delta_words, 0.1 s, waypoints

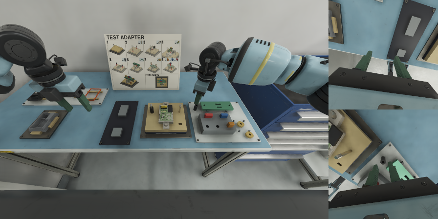R 164 375 378, 0 100 0, 49 0 87, 28. L -314 304 264, 0 100 0, 100 0 1, 62. Base. Head 0 50. Camera 1306, 0 77 64, 100 0 0

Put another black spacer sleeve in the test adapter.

R right 1 down 18 near 1 tipaway 0 L right 1 tipaway 0 B500500500 E500499
